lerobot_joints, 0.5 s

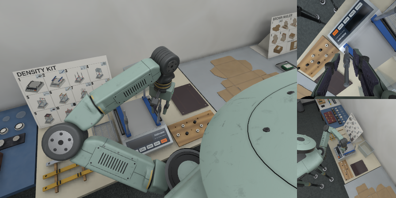R joints -44 107 55 128 54 105 145, 492 -131 1010, -1 0 -100, 86 51 -1, 34. Torso joints 605. Base. Camera 207 156 1542, 51 -40 -76, -60 -80 1
{"j1.pos": -43.6, "j2.pos": 106.5, "j3.pos": 55.5, "j4.pos": 128.0, "j5.pos": 54.0, "j6.pos": 104.7, "j7.pos": 145.0, "grip.pos": 28, "t1.pos": 605.0, "forward.pos": 0.0, "left.pos": 0.0, "turn_left.pos": 0.0}

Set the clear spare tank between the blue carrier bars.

{"j1.pos": -43.6, "j2.pos": 110.1, "j3.pos": 52.0, "j4.pos": 123.5, "j5.pos": 50.5, "j6.pos": 107.1, "j7.pos": 142.0, "grip.pos": 28, "t1.pos": 605.1, "forward.pos": 0.1, "left.pos": 0.0, "turn_left.pos": 0.0}
